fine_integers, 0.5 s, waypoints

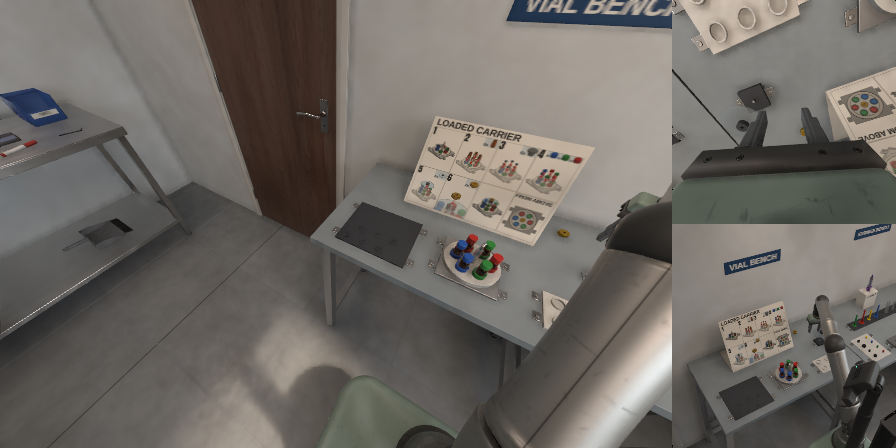R 629 -221 141, 12 2 -99, 28 96 5, 48. Base. Camera 2 190 557, 60 35 -72, 50 -86 0
62943,-22056,14056,4302,29982,534,4819,0,0,0

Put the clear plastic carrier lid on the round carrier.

68256,-35634,5965,6092,28989,677,4819,-2,-19,0
